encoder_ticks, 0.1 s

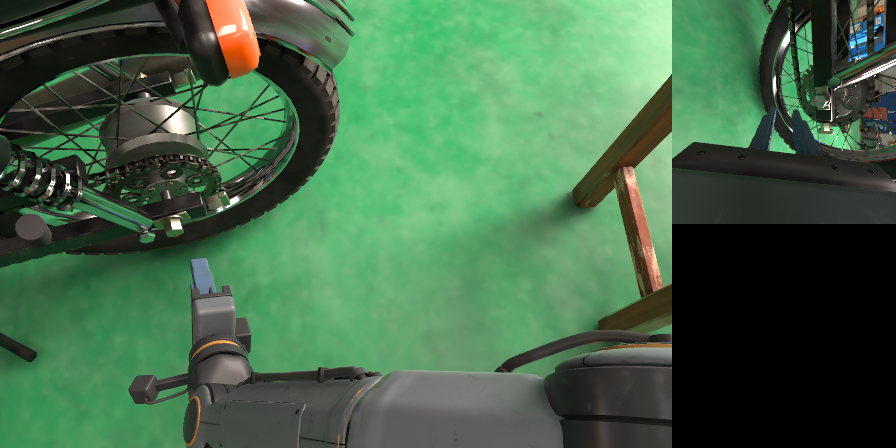R joints -76 61 85 85 -44 -109, 559 713 260, 78 28 -56, 62 -20 76, 30. Torso joints 95. Camera 314 511 988, 39 -1 -92, -10 -99 -4
1178,2744,3016,3012,1549,811,30,95

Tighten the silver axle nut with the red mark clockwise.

1165,2764,2997,2993,1486,748,30,95
